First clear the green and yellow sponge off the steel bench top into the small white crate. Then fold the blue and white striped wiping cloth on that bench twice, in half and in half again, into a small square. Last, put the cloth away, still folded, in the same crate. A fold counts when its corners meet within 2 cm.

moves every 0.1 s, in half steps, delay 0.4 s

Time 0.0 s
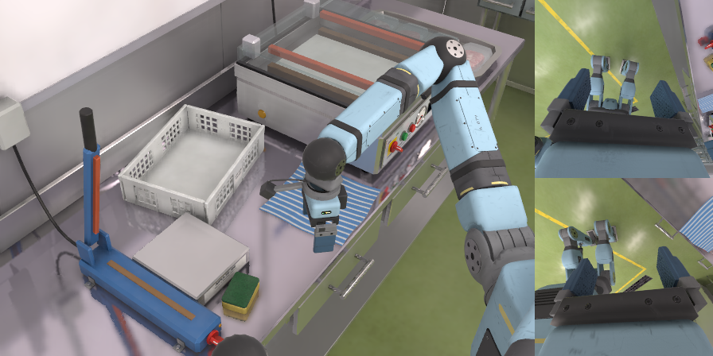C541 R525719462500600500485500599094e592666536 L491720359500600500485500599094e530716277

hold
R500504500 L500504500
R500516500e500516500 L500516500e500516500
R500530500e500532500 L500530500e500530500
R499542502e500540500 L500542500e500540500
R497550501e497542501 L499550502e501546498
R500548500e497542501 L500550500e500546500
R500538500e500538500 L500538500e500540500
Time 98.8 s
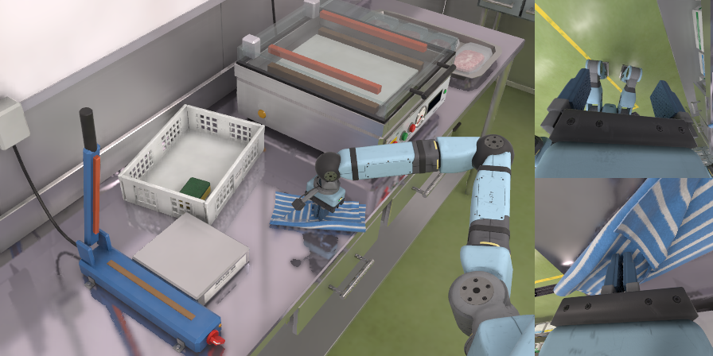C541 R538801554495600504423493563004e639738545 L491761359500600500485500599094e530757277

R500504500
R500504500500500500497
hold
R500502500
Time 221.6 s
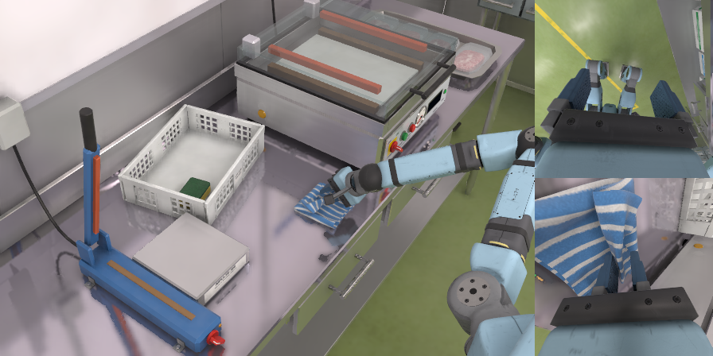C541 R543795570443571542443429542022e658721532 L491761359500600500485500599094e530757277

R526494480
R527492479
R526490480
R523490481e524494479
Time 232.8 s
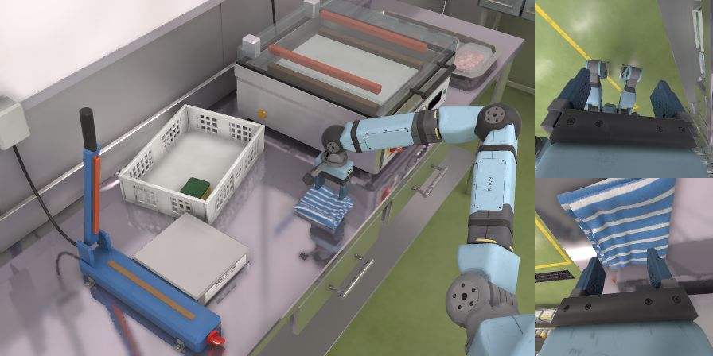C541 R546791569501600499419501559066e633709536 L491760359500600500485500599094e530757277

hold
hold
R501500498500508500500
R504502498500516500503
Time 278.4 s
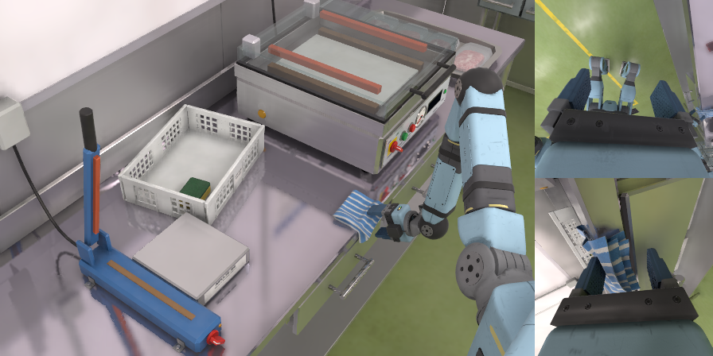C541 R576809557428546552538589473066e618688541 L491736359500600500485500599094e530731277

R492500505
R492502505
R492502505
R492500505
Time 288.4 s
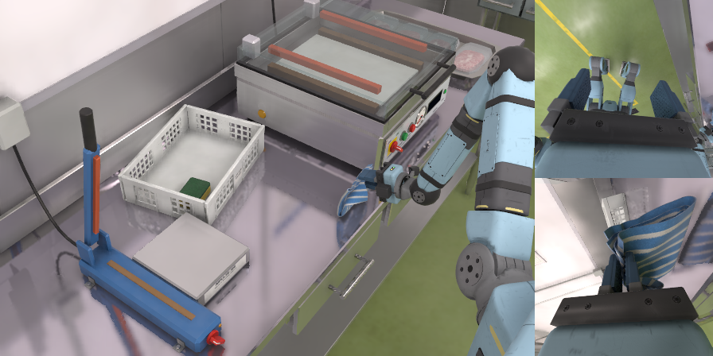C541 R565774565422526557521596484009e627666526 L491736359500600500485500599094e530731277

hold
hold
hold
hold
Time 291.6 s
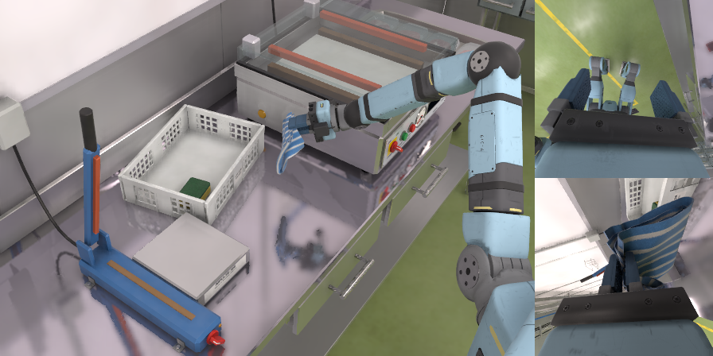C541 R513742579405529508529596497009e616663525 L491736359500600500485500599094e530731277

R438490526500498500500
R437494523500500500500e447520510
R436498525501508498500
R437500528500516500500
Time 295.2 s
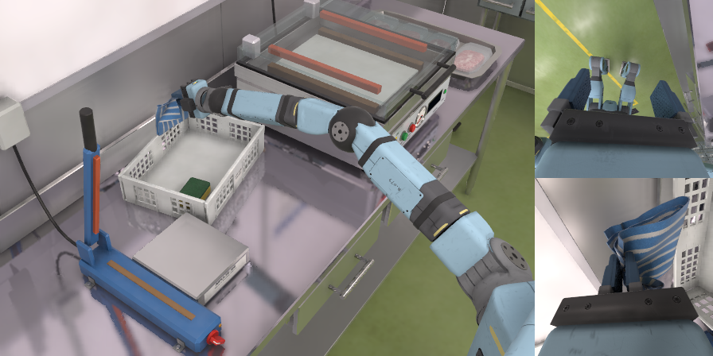C541 R437741613427531560524595480009e547703524 L491736359500600500485500599094e530731277

hold
hold
hold
hold
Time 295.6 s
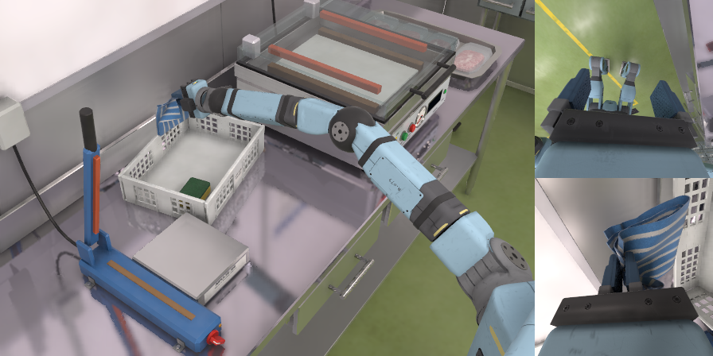C541 R437741613427531560524595480009e547703524 L491736359500600500485500599094e530731277

hold
hold
hold
hold
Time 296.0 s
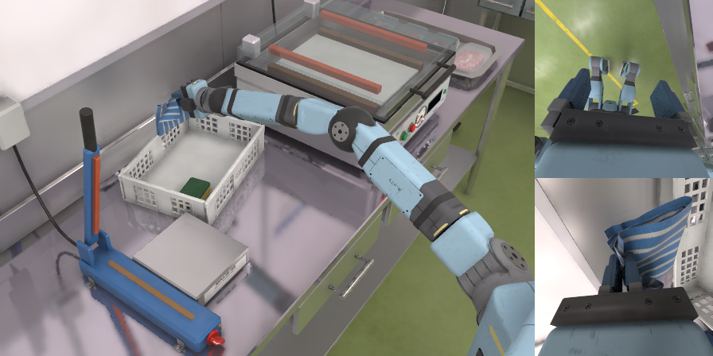C541 R437741613427531560524595480009e547703524 L491736359500600500485500599094e530731277

hold
hold
hold
hold
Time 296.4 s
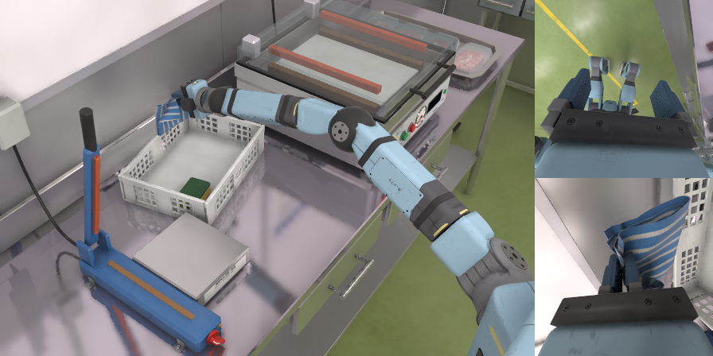C541 R437741613427531560524595480009e547703524 L491736359500600500485500599094e530731277

hold
hold
hold
hold
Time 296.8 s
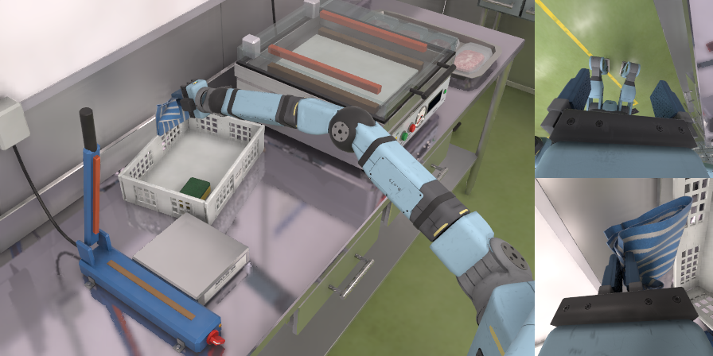C541 R437741613427531560524595480009e547703524 L491736359500600500485500599094e530731277

R500506500 L500506500
R500518500e500518500 L500518500e500518500
R498534499e502536501 L500534500e500534500
R499546502e498544499 L499546502e500544500
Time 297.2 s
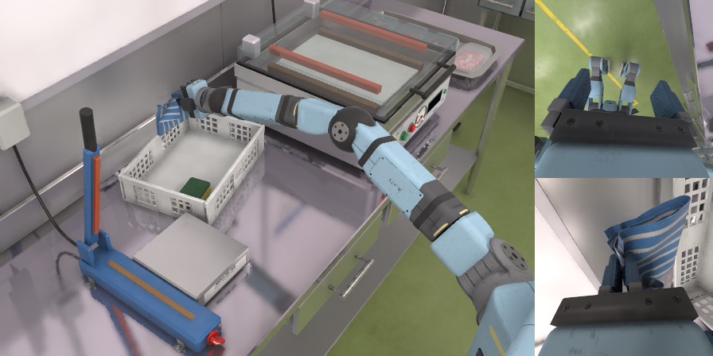C541 R437741613427531560524595480009e547703524 L491736359500600500485500599094e530731277

R499550502e493542496 L500550500e501546498
R500544500e495538497 L500544500e501542498
R499534497e498534499 L500534500e500534500
R501534498e500536500 L500534500e500536500
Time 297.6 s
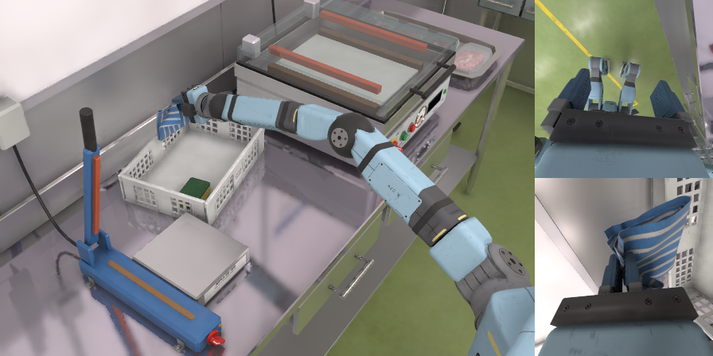C541 R437747612427531560524595480009e547707524 L491741359500600500485500599094e530736277

R500540500e500540500 L500540500e500540500
R500540500e500540500 L500540500e500538500
R500538500e502540501 L500538500e500538500
R500530500e507540504 L501530498e499536502
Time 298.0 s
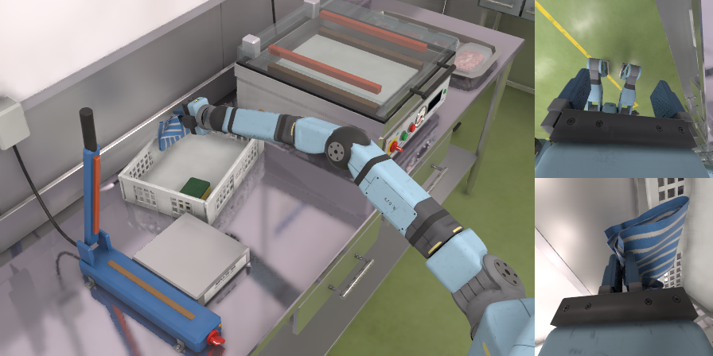C541 R437756612427531560524595480009e546716523 L491751359500600500485500599094e530745277

R500514500 L500516500
hold
hold
hold
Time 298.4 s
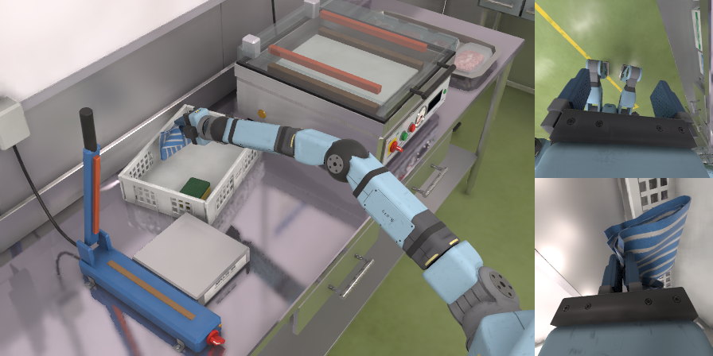C541 R437765613427531560524595480009e546725523 L491760359500600500485500599094e530754277

R499504502
L500500500
hold
R500498500e503504502 L500504500e500506500
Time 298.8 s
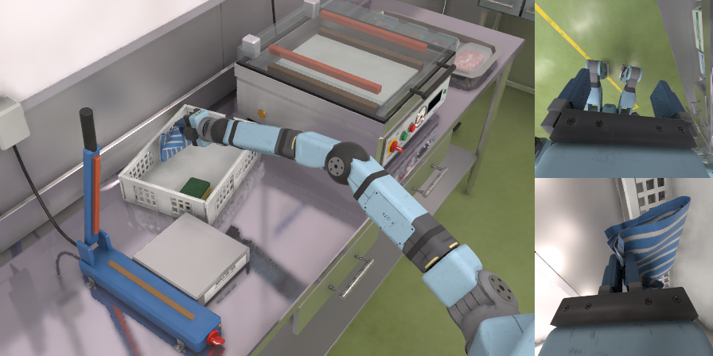C541 R437766612427531560524595480009e546727524 L491760359500600500485500599094e530756277

Re507510504 L500512500e500512500
Re510516506 L500518500e500520500
Re514522508 L500524500e500526500
Re514526508 L500532500e500532500
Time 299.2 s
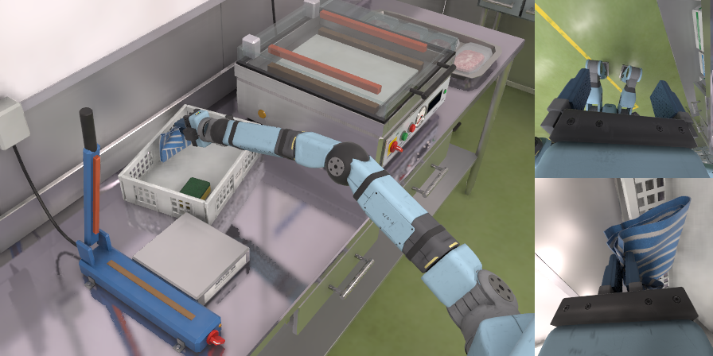C541 R437766613427531560524595480009e547728524 L491761359500600500485500599094e530756277

R500498500e513526505 L500534500e500534500
Re511528504 L500536500e500534500
Re511532504 L500536500e500536500
Re510532503 L500534500e500534500
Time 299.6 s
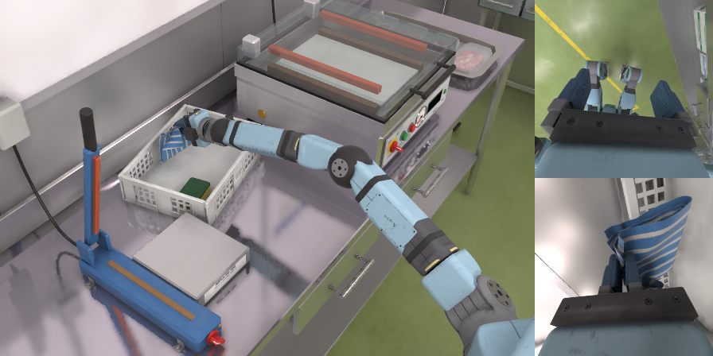C541 R437766613427531560524595480009e549733526 L491766359500600500485500599094e530762277

R500502500e506526501 L500528500e500530500
Re503520502 L500522500e500524500
L500516500
Re500506500 L500508500e500508500
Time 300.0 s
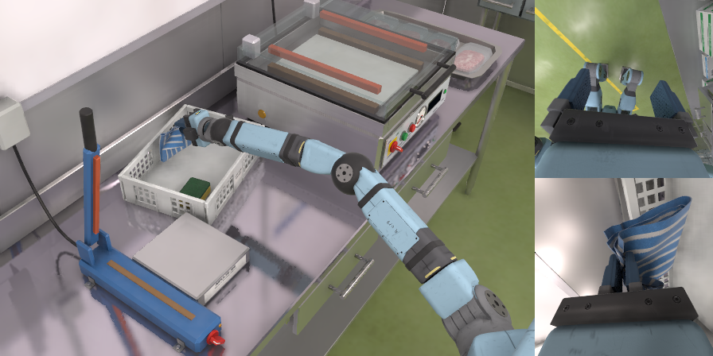C541 R437766613427531560524595480009e551738526 L491774359500600500485500599094e530768277

hold
hold
hold
hold
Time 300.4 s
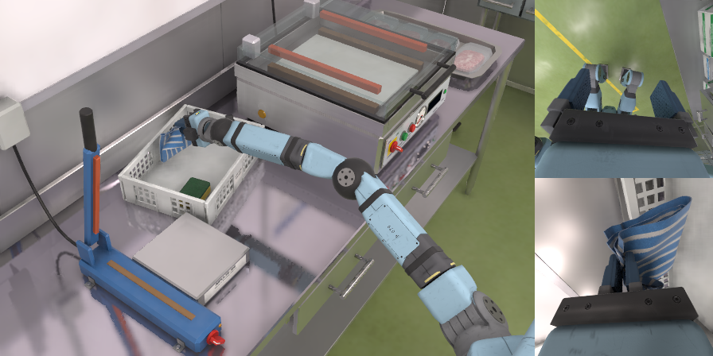C541 R437766613427531560524595480009e552742527 L491778359500600500485500599094e530774277

hold
hold
R501506498499498497500
R503512495497496493500
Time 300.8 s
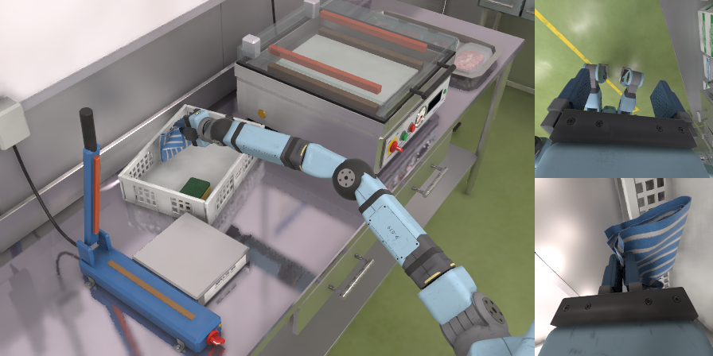C541 R437766613427531560524595480009e552743527 L491778359500600500485500599094e530774277

R504518493495494492500
R506520494492494490500
R511518493491496488500
R514514492491498488500
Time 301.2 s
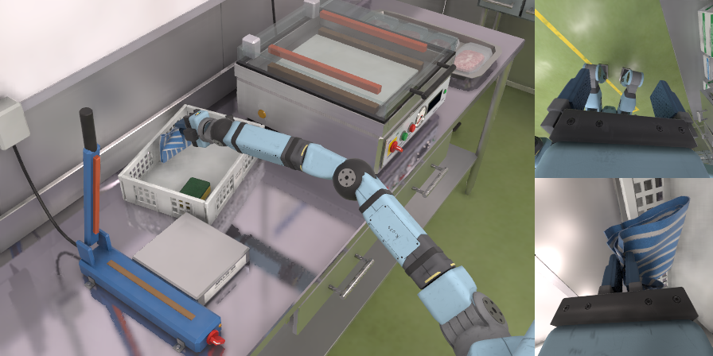C541 R437767612427533559526594480009e552743527 L491778359500600500485500599094e530774277

R515512490491498488500
R516514489489498487500
R518514490489498487500
R517512491491498488500
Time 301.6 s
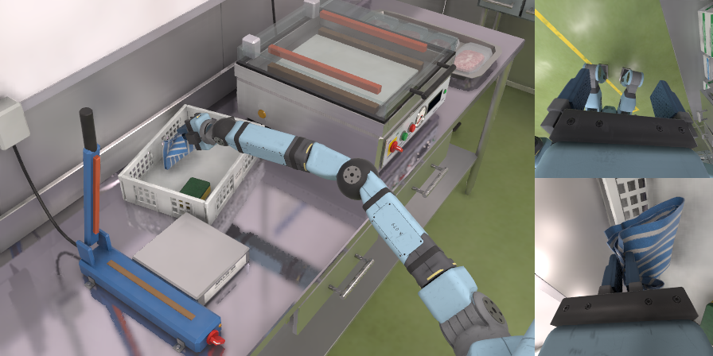C541 R439771611428542555534591475009e555745530 L491778359500600500485500599094e530774277

R515514490491498488500
R514516492489500487500
R514516492489500487500
R512514491489498487500
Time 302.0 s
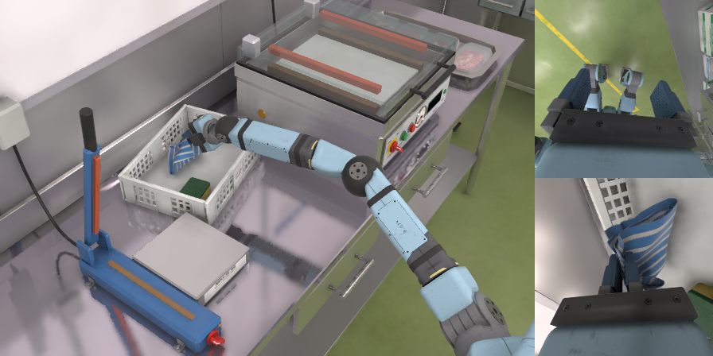C541 R443774608432553550543585469009e558744531 L491778359500600500485500599094e530774277

R512516491491498488500
R511518493492498486500
R513520494490500485490
R511520493489500487500
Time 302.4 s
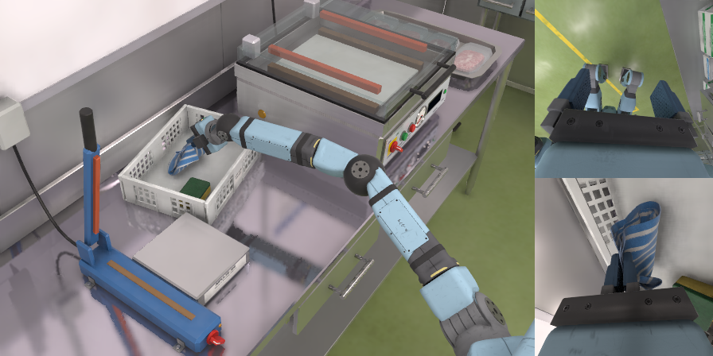C541 R446778606438565544553576462005e559744532 L491778359500600500485500599094e530774277

R510514494492500490500
R507512497495500492500
hold
hold
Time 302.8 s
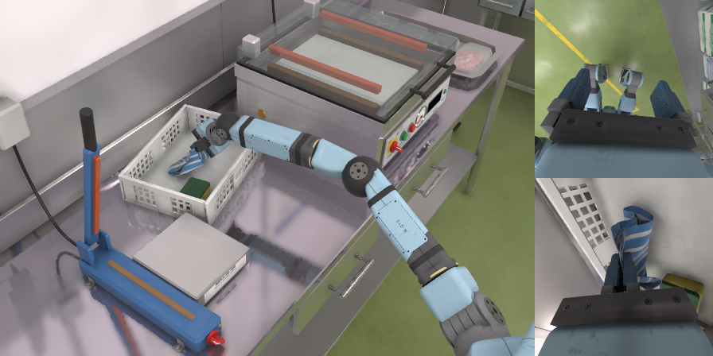C541 R449781605444573540560568458005e558744532 L491778359500600500485500599094e530774277

hold
hold
hold
hold
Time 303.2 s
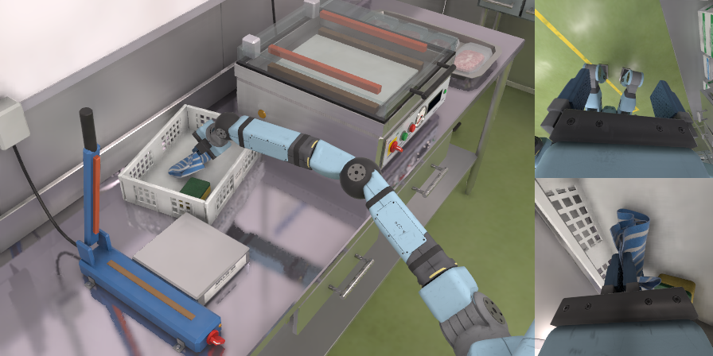C541 R450784604447576537563564456004e557745531 L491778359500600500485500599094e530774277

R501500498
R501502498
R502506501
R503510502499500497500
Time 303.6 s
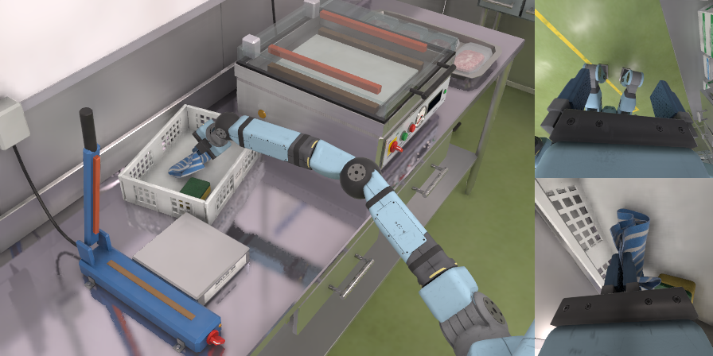C541 R450783604447576537563565456004e557745531 L491778359500600500485500599094e530774277

R502514504498502496500
R502514504
R504516505498500499500
R505516508498500499500
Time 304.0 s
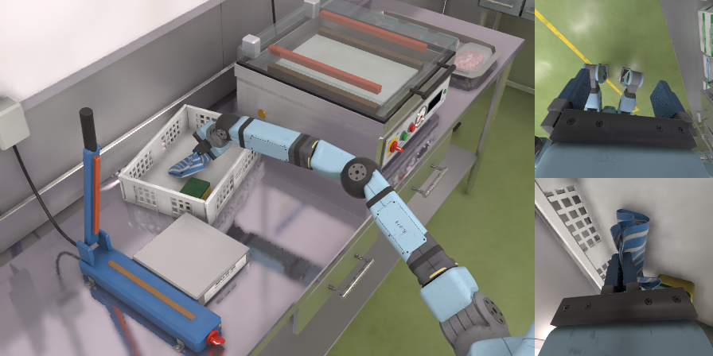C541 R450784604447577537563564456004e558745532 L491778359500600500485500599094e530774277

R506514510499500497500
R506514510499500497500
R506512510498500499500
R504510512
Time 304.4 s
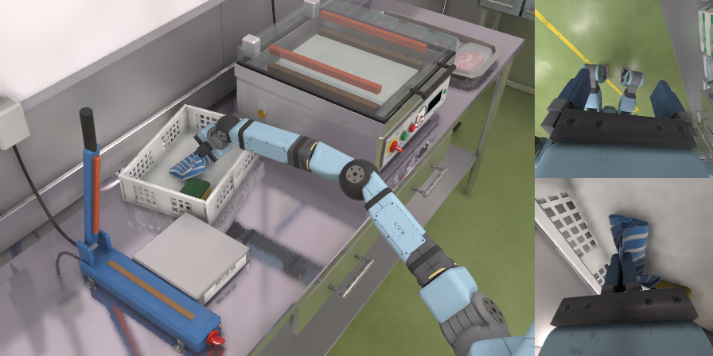C541 R451788605449578536563563455004e557747532 L491778359500600500485500599094e530774277

R506508513
R506508513
R506506510
R503504507
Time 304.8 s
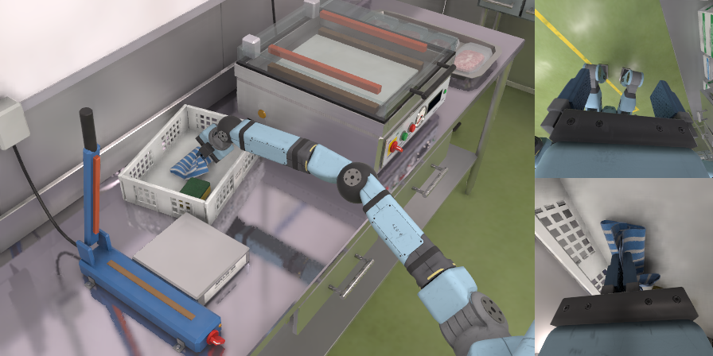C541 R452791608450579536564562454004e556749532 L491778359500600500485500599094e530774277

hold
hold
hold
hold
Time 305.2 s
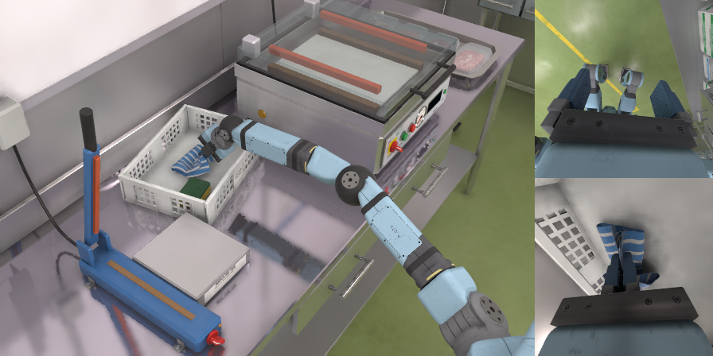C541 R453792610450579536564562454004e555752532 L491778359500600500485500599094e530774277

R501500498499500497500
R505498496496498495500
R509498493495498492500
R511500493493498491500
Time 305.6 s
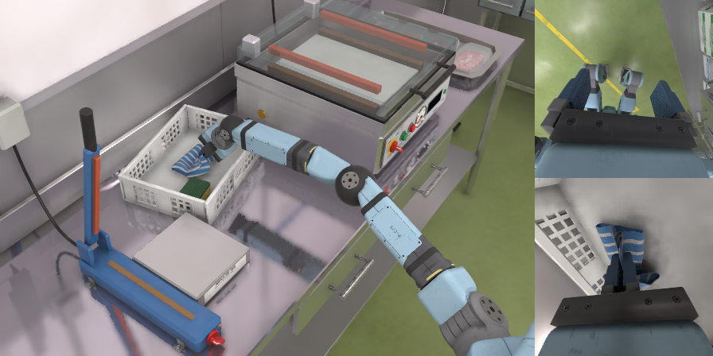C541 R453792611450579536564562454004e555752532 L491778359500600500485500599094e530774277

R511500493492498490500
R512500491493498489500
R511500490494498490500
R511500490493496491500
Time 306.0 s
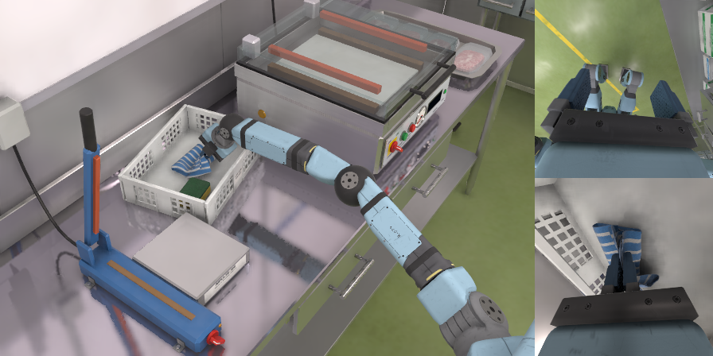C541 R455792609453582533567558454004e554752531 L491778359500600500485500599094e530774277

R511502490493496489500
R511504490493496489500
R508502491495498492500
R505500491496498495500
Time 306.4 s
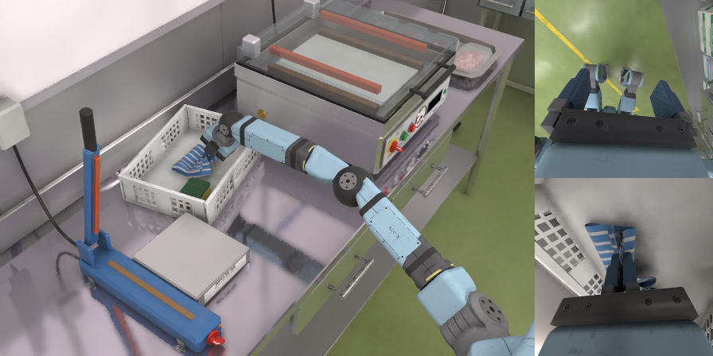C541 R457792607459587528572550452004e553752531 L491778359500600500485500599094e530774277

R503500495
hold
hold
hold
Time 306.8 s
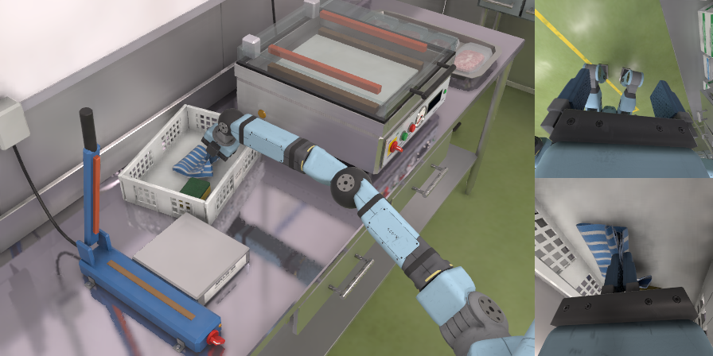C541 R459792606464590523576543452004e552752530 L491778359500600500485500599094e530774277

R501500498500500500514
hold
hold
R500496500501500498509
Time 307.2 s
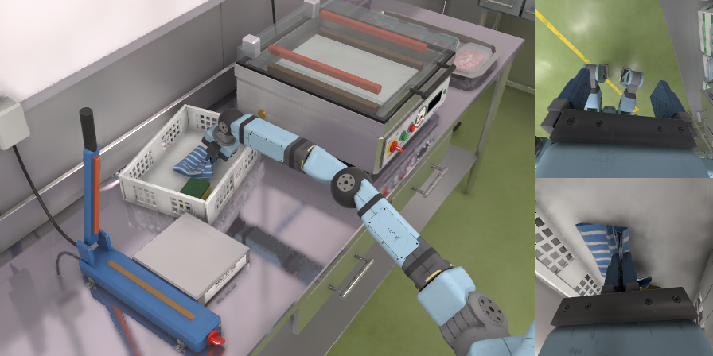C541 R459792605464591522577542452004e552752530 L491778359500600500485500599094e530774277

R500494500
R503492499
R504490498
R504488498501500503500
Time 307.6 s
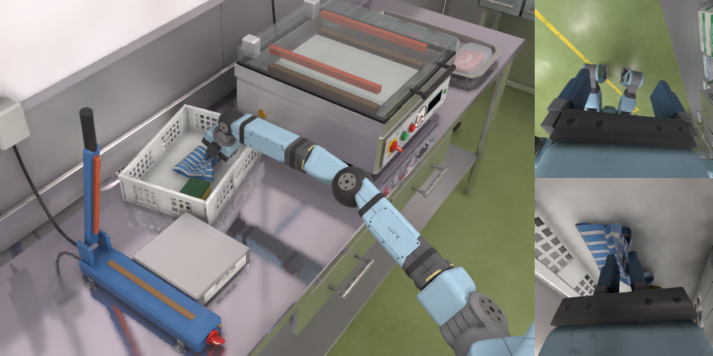C541 R459792605464591522577542452021e552751530 L491778359500600500485500599094e530774277

R504488498
R507484497501500503503
R508478495
R509474496502500504505
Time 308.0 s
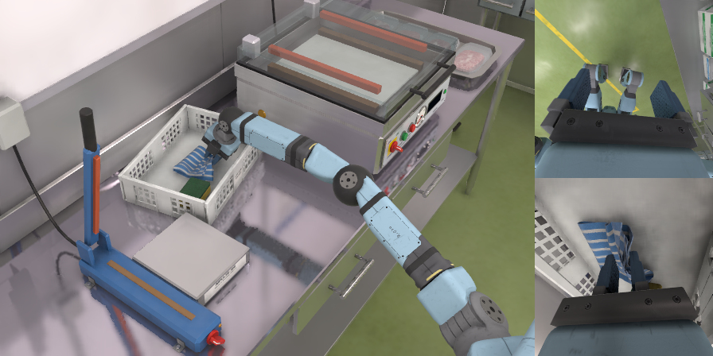C541 R460790605465591523577542452020e553750530 L491778359500600500485500599094e530774277

R508474495
R508476495501500503500
R508480495501502503500
R508482495502500501500
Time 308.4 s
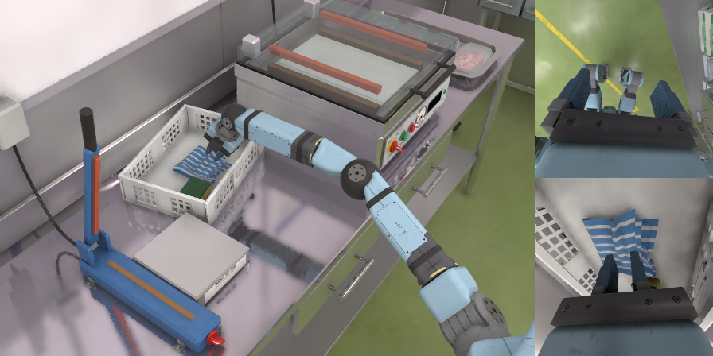C541 R461786604463590524576544452026e558747532 L491778359500600500485500599094e530774277

R504488498502500501500
R500496500500500500504
R499500502500500500500
R498500499500500500497
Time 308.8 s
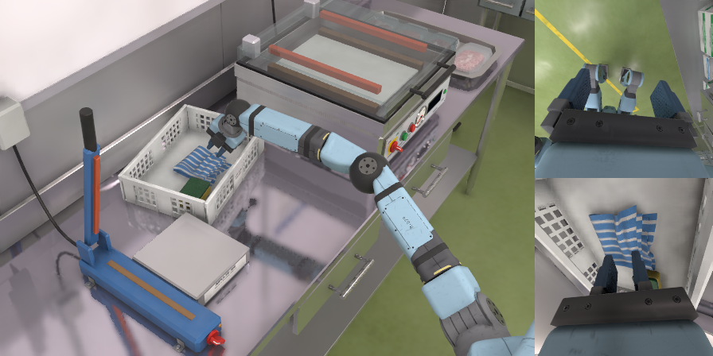C541 R463781603461589525575546453025e563744534 L491778359500600500485500599094e530774277

hold
R500500500
hold
hold
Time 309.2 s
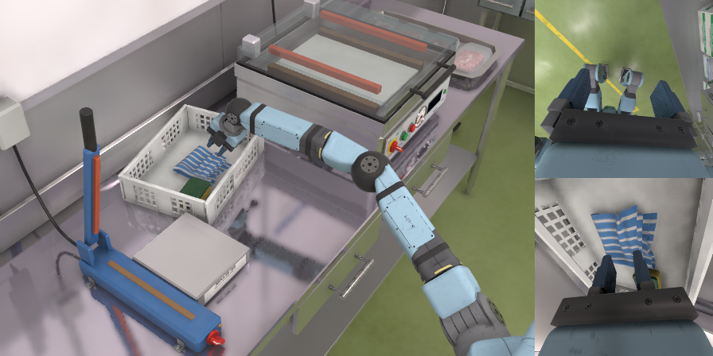C541 R463780603461588525575547453029e564743534 L491778359500600500485500599094e530774277

R502494501500500500511
R502484501500500500534
R503476502
R506470506500500500540
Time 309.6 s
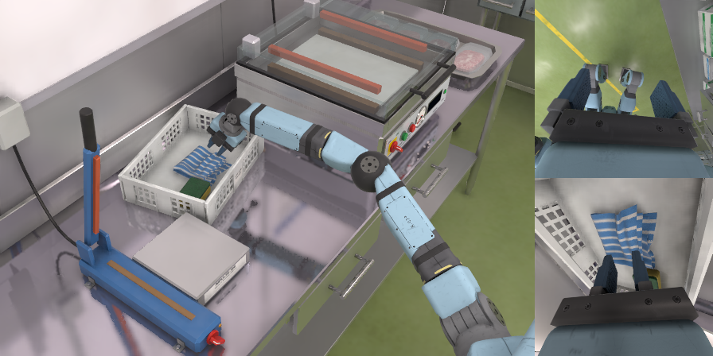C541 R463780603461588525575547453026e564743534 L491778359500600500485500599094e530774277

R507470511500500500523
R507472511500500500516
R506480510
R504486509
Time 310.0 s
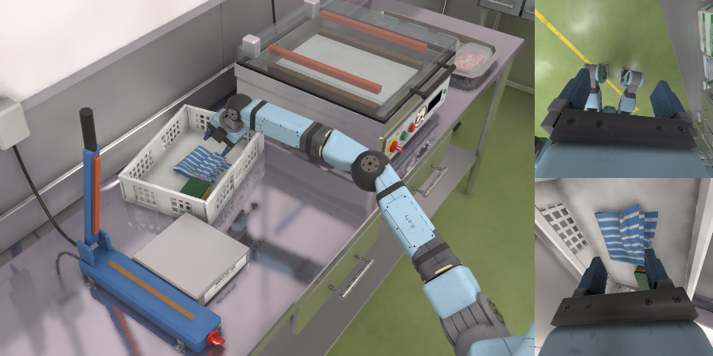C541 R464776603461588525575547453069e564742534 L491778359500600500485500599094e530774277

hold
R501498503
hold
R500500500
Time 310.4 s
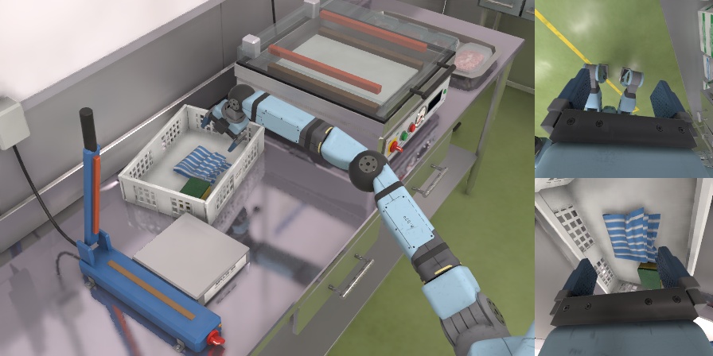C541 R465771605461588525575547453094e562741533 L491778359500600500485500599094e530774277

hold
hold
R495506501501500503488
R488514504504502505463
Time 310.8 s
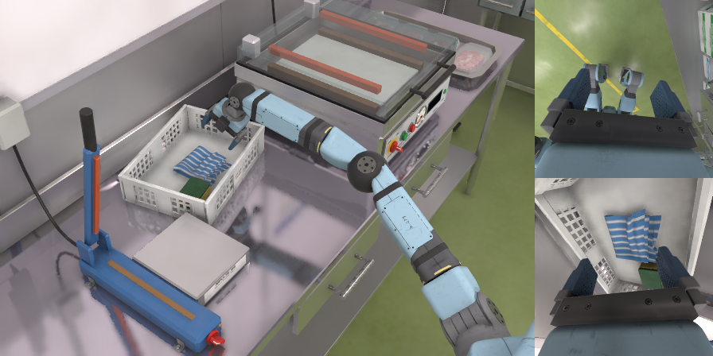C541 R466770606461588525575547453094e561741532 L491778359500600500485500599094e530774277

R480522507505504508500
R475524506505504508460
R474526508507504509468
R474528508507504509463
